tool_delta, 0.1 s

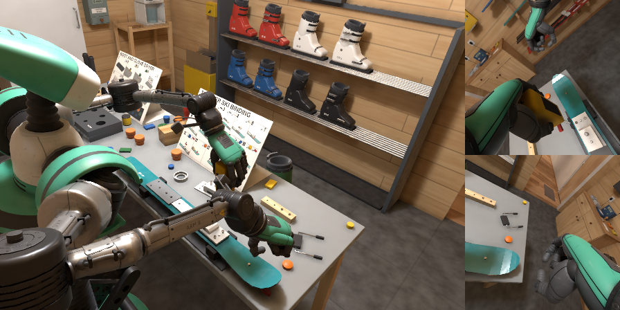R 112 592 495, 1 100 1, 92 -2 39, 6, tips 17 32 107, 18 63 108, 6 44 74, -10 40 66, -21 39 59. L 7 555 709, 3 100 2, -72 0 69, 36, tips 15 -22 124, 21 -72 126, 4 -73 126, -12 -66 122, -28 -68 109. Base. Camera 817, 3 55 83, 100 -5 0

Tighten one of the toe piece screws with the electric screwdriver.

R501500499500500500499t500501500i500500500m500500500r500500500l499500500 L502499525501500501485t503464487i499523494m501515495r500500500l500500500 B500500500
